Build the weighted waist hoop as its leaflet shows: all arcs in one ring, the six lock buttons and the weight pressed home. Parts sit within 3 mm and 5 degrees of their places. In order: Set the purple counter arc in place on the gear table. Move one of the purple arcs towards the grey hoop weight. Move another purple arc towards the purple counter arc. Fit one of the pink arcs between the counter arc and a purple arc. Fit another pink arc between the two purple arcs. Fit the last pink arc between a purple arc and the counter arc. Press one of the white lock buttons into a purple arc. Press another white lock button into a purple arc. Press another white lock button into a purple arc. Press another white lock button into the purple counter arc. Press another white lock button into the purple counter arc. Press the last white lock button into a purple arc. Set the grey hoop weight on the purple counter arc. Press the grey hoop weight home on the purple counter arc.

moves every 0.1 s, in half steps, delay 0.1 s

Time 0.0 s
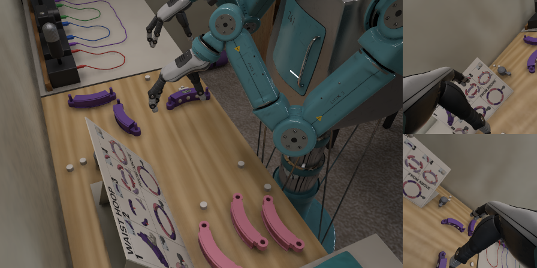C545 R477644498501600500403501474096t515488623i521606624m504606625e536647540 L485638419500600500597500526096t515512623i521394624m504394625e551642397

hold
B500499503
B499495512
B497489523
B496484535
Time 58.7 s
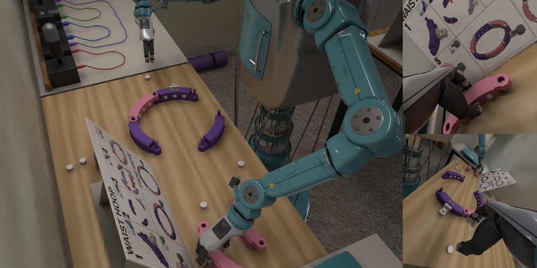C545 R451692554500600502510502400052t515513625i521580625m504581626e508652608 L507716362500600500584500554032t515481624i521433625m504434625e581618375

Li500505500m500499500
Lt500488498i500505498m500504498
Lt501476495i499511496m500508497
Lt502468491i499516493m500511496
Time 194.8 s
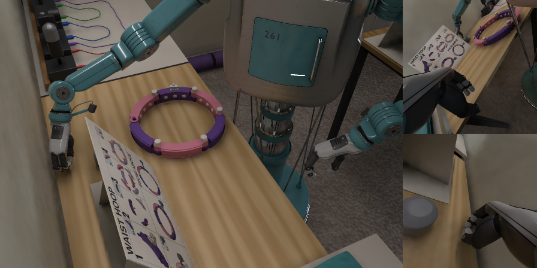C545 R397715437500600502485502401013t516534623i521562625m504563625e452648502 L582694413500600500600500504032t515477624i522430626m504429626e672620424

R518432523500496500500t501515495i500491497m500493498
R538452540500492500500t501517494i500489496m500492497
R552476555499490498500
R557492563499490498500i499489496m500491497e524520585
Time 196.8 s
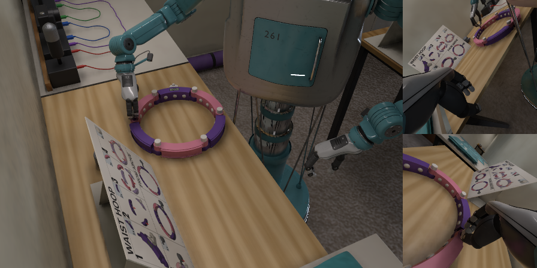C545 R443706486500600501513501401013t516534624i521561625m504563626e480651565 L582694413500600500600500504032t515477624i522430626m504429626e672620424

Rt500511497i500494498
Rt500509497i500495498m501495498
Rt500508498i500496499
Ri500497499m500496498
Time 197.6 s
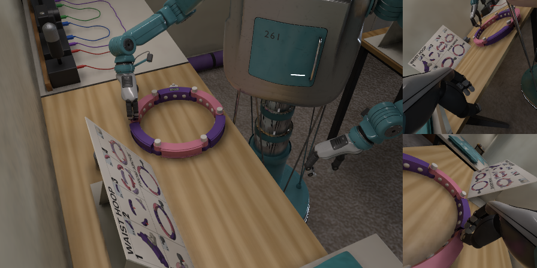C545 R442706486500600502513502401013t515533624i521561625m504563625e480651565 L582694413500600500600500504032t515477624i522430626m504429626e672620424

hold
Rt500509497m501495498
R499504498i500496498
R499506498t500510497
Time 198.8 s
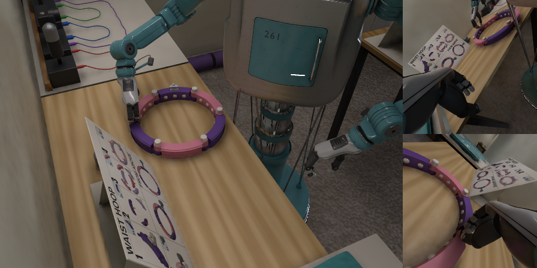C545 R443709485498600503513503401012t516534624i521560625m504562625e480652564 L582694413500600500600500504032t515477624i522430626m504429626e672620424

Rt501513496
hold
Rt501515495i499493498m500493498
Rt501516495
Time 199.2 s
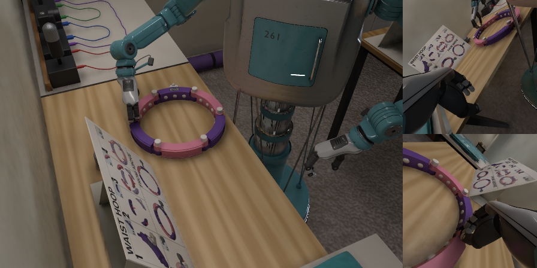C545 R443709485498600503512503401012t516533624i521560625m504562625e480652564 L582694413500600500600500504032t515477624i522430626m504429626e672620424

Rt502520493i499490497m500492497
R498504501t502525490i499487495m500490496
R499506503t502526489i500486494
R498508501t502526489i500485494m501488495
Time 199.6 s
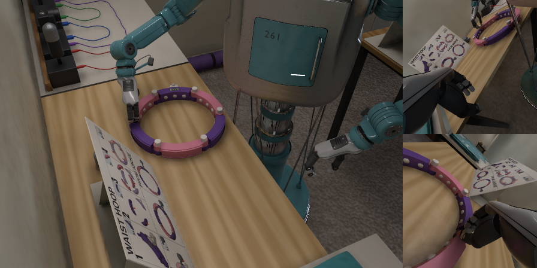C545 R443709486498600503513503401011t516534624i521560625m503562625e480652564 L582694413500600500600500504032t515477624i522430626m504429626e672620424

R498512501e507508496
R498514501
R500516500
Rt501525490i498489496
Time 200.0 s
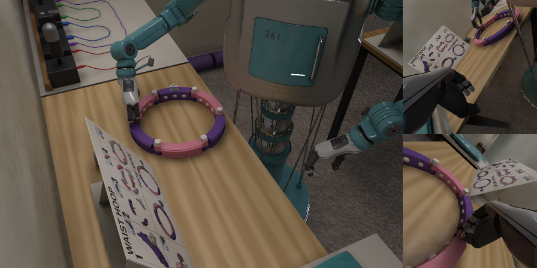C545 R443710486498600502513503401009t517535623i522557624m504562625e481653564 L582694413500600500600500504032t515477624i522430626m504429626e672620424

hold
Rt500522491i498492497m501490496
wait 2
R498510501
R498506501
R498504501
R499502503
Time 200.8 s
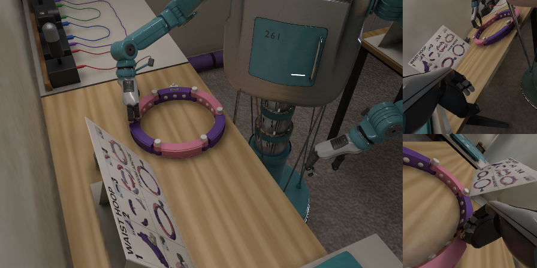C545 R443710485498600503513503401009t517534624i521557624m504562624e481653563 L582694413500600500600500504032t515477624i522430626m504429626e672620424

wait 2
Rt499517494i499494498m501492498
Rt500506498i500498499m500497499
Rt500499500i500501500m500501500
Rt500499500i500501500
Rt500498500i500501500m500502500
Rt500498500i500502500m500502500
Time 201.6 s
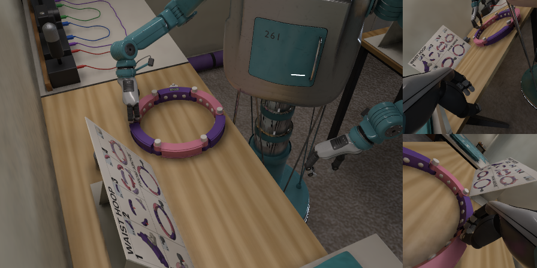C545 R443710486498600503513503401014t517533624i522560624m504564625e481653564 L582694413500600500600500504032t515477624i522430626m504429626e672620424

Rt500494500i500506500m500505500
Rt499493501i499508501m501506500
Rt498492501i499508501m501504500
Rt498493500
R499502498t498494500i500506501m500502500
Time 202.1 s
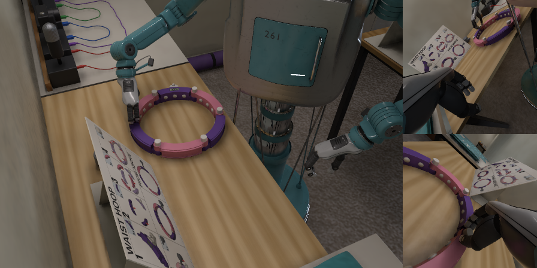C545 R443710486498600503512503401024t516527624i521565624m504569625e481653564 L582694413500600500600500504032t515477624i522430626m504429626e672620424

Ri500506501
Rt500501501i500506502m500502501
Rt500503501i500507502m500500501
Rt501503500
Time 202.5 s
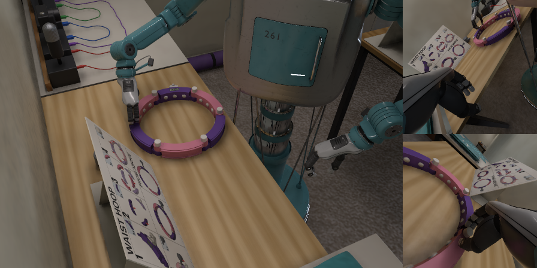C545 R443710486498600503512503401031t515522624i521566625m504570625e481653564 L582694413500600500600500504032t515477624i522430626m504429626e672620424

Ri500507501
R499502498t500507500i500497501m500494500
R499500496t500506500i500496501
R498498494i500495500m500494500
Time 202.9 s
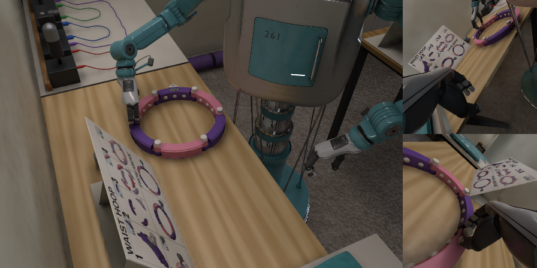C545 R443710486498600503513503401027t515526625i521567625m504569626e481653564 L582694413500600500600500504032t515477624i522430626m504429626e672620424

Rt500501499i500498499m500498499
Rt500505498i500496498m500498498
Rt501511497i500493498m500497498
Rt501517495i500489497m500495498
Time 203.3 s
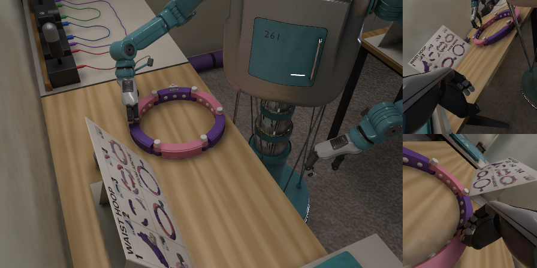C545 R442710485498600503513503401016t515532624i521562625m504564625e480653563 L582694413500600500600500504032t515477624i522430626m504429626e672620424

Rt501512496i500491497m500496499
Rt501512496i499491497m500495499
Rt501512496m500494498
hold
Rt502513496
Ri500492498m501494498
Rt502514496m501493498
Ri499491497
Rt502515495
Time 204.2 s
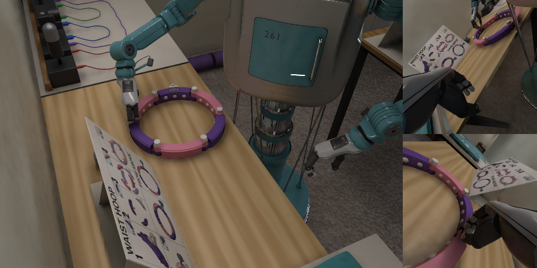C545 R442710485498600503513503401011t515534623i522558625m504564625e480653563 L582694413500600500600500504032t515477624i522430626m504429626e672620424

R499498498
R499496498t502513496
R500496500i500493498
R501496504t502512497i500494498
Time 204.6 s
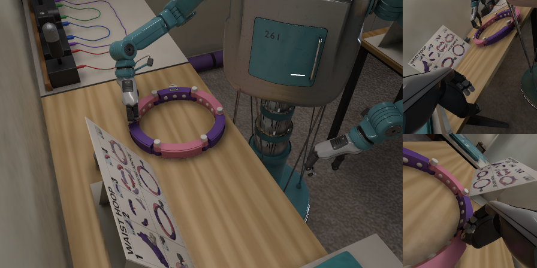C545 R442709485498600503513503401011t515534624i521558625m504563625e480653563 L582694413500600500600500504032t515477624i522430626m504429626e672620424

R502496506t501511497m500494498
R504498505t501510497i499494498
Rt501508497i499495498m500495498
Rt501507498i499497499m500496499
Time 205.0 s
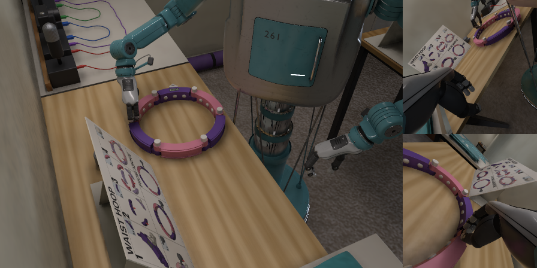C545 R443709486498600503513503401011t515534624i522558625m504564625e481652564 L582694413500600500600500504032t515477624i522430626m504429626e672620424

Rt501506498
Rt501507498m501495498
hold
Ri500496499
R501498504t501508498
hold
R501500504
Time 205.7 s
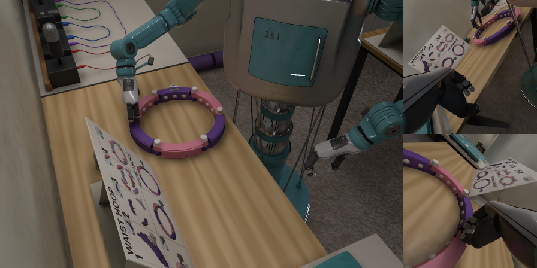C545 R443709486498600503512503401012t515534624i521559625m504563625e481652564 L582694413500600500600500504032t515477624i522430626m504429626e672620424

R501502502
R501504502
R500504500t501507498
hold
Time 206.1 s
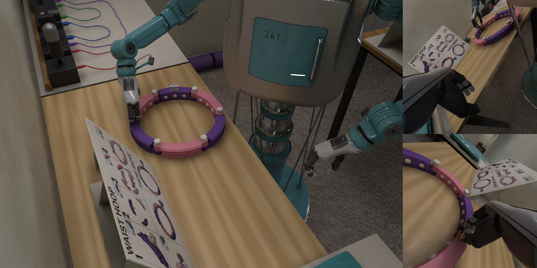C545 R443709486498600503512503401012t516534624i522559625m504563625e481652564 L582694413500600500600500504032t515477624i522430626m504429626e672620424

Rt500506499i499497499
Rm500496499
Rt500506498
Rt500506498i500498499m500497499
R502502499t500504499
R503502501i500499500
Rt501506498i499497499m500496498
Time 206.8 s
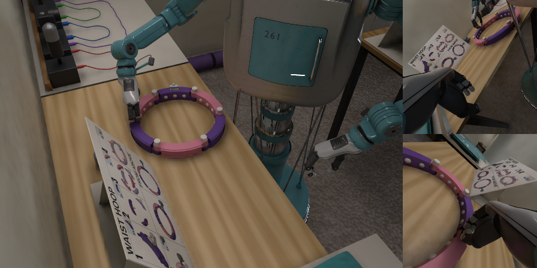C545 R443710486498600503512503401013t515533624i521559625m504563625e481652564 L582694413500600500600500504032t515477624i522430626m504429626e672620424

R501500502t501508498m500496499
Rt500505499i499498499m500497499
Rm501496499
Rt500506498i500497499
Rt500503499i500498499m500498499
Rt501500500i500499500m499500500
Rt500499500i500501500m500501500
Rt500498500i500502500m500502500
Rt500498500i500503500m500502500
Rt500497500i500503500m500503500
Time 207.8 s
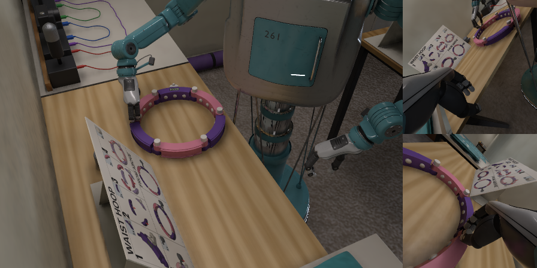C545 R443709487498600503512503401015t515532624i521560625m504565626e482652565 L582694413500600500600500504032t515477624i522430626m504429626e672620424

Rt500494500i500508500m500506500
Rt500494500m500504500
Rm500502500
hold
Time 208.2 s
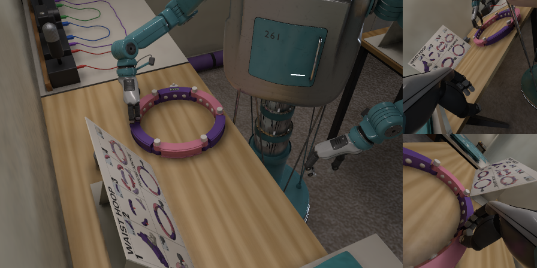C545 R443710487498600503512503401026t515527624i521567625m504570626e482652565 L582694413500600500600500504032t515477624i522430626m504429626e672620424

hold
hold
R500486500t500494500i500505500m500505500
R499470498t500489500i500511500m500510500
R497452492500498500500t500484500i500516500m500515500
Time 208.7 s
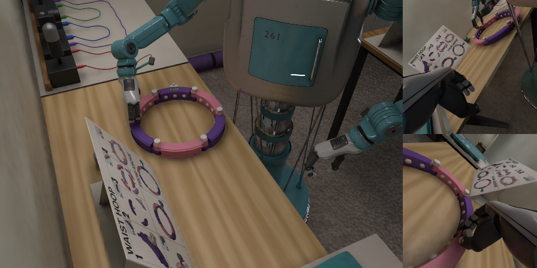C545 R443709487498600503512503401031t515524624i521570625m504571626e481652565 L582694413500600500600500504032t515477624i522430626m504429626e672620424

R492446484500496500500t500483500i500517500m501516500
R482460466500490500500
R472482446500486500500
R469496437499482498500
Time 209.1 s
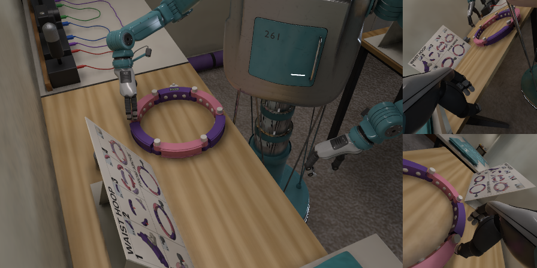C545 R441699483498600503516503401067t515506624i521589625m504588626e476649564 L582694413500600500600500504032t515477624i522430626m504429626e672620424

R468500435499482498500
R470502434499482498500
R470502434500482500500
R470500434498484501500
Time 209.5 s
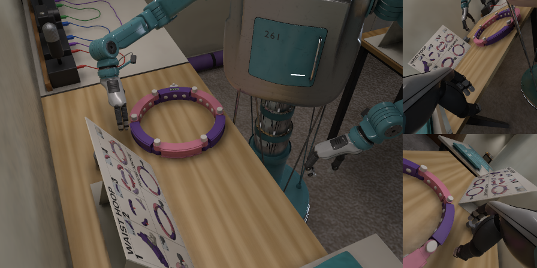C545 R435699469499600503529503404071t515503624i521590625m505590626e462649551 L582694413500600500600500504032t515477624i522430626m504429626e672620424

R470500434498484501500
R470500436498482501500
R471502438499482498500
R471510438499484498500
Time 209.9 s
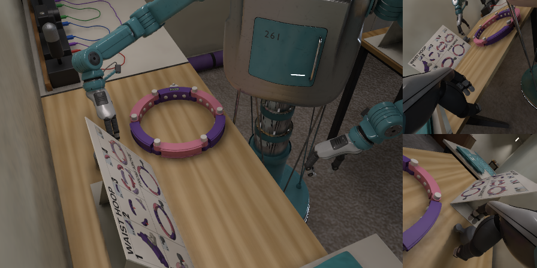C545 R428699455499600502541502409072t515503624i521590625m505590626e453648536 L582694413500600500600500504032t515477624i522430626m504429626e672620424

R474520441500486500500
R485540461498490501500
R492556482498494501500
R499554496
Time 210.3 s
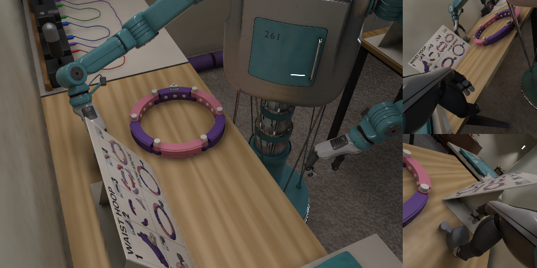C545 R423704444500600502550502413072t515503624i521590625m505590626e451648519 L582694413500600500600500504032t515477624i522430626m504429626e672620424

R499540498
R500528500
R500518500
R501510502
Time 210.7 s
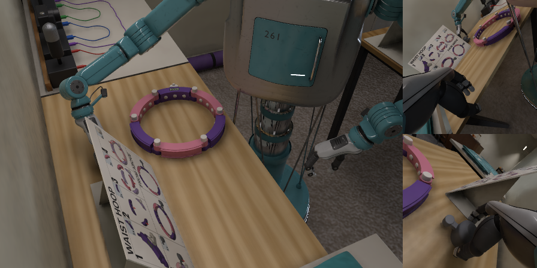C545 R423713443500600501551501414072t515503624i521590625m505590626e453651515 L582694413500600500600500504032t515477624i522430626m504429626e672620424

hold
hold
hold
Rt500506500i500493500m500494500
Rt500512500i500488500m500489500
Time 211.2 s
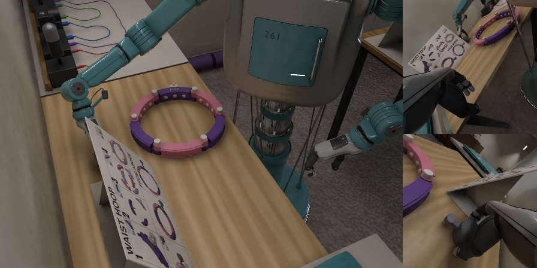C545 R423714443499600501551501414071t515503624i521590625m505590626e453651515 L582694413500600500600500504032t515477624i522430626m504429626e672620424

Rt500512500i500488500m500488500
Rt500510500i500494500m500497499
Rt500498500i500499500m500498500
Rt500507499i500495499m500496499
Rt501522496i499485498m500490498
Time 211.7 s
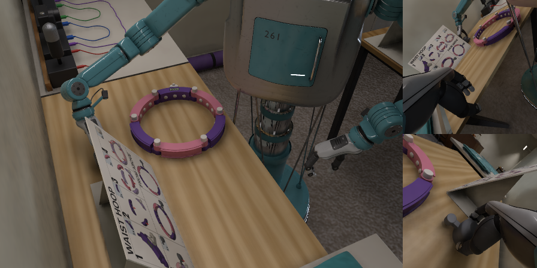C545 R423714444499600501551501414051t515513624i521579625m505580625e453651515 L582694413500600500600500504032t515477624i522430626m504429626e672620424

Rt503536491i499476495m500487497
Rt502533492i499478496
Rt502529493i500480496
Rt501524495i500484497m500490498
Rt501518497i500488498m500493499
Rt501513498i499491499m500494499
Rt500508499i499495499m500496499
R498490501t500506500i499496500
R499476503t500505500i500497500m500497500
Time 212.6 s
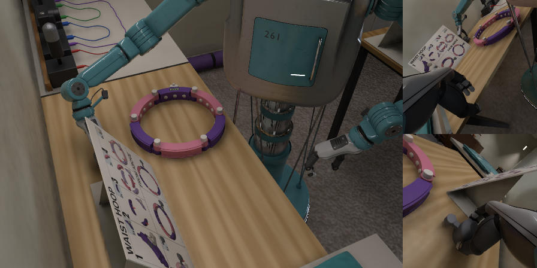C545 R423714443500600501551501414048t515514624i521577625m504578625e453651515 L582694413500600500600500504032t515477624i522430626m504429626e672620424

R499462504500504500500t500507500i500496500
R499456511500510500500t501511499i500494499m500496499
R497468518500518500500t501512499i500493499
R495484523500522500500m500495499
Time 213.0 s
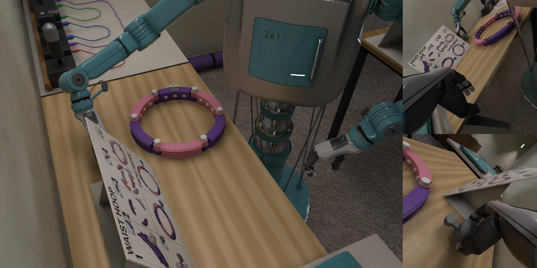C545 R423707445499600501547502412049t515513625i521577625m504578626e452650519 L582694413500600500600500504032t515477624i522430626m504429626e672620424

R497496522500520500500t500511499
R497496518500516500500
R499496511500512500500
R498496507500508500500t500510499i499494499
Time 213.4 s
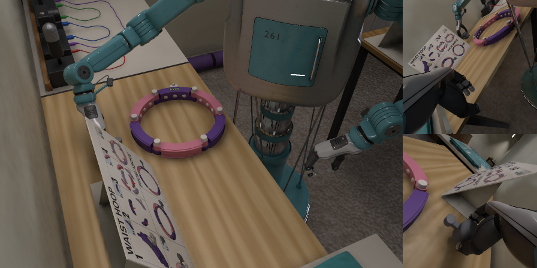C545 R422705449499600502534502406048t515513625i521577625m504578626e453650527 L582694413500600500600500504032t515477624i522430626m504429626e672620424

Rm500496499
Ri500495499
Rt500509499
hold
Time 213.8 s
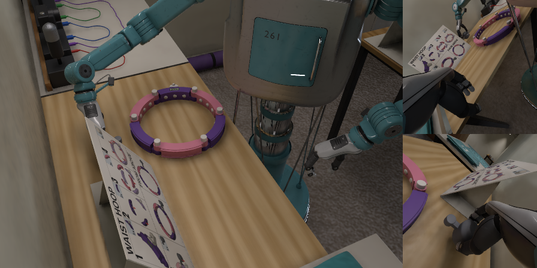C545 R422705450499600502532502405049t515513625i521577625m504578626e453650528 L582694413500600500600500504032t515477624i522430626m504429626e672620424

Rt500511499i500494500
B500500497
Ri499493499 B500500487
Ri499494499 B500500473
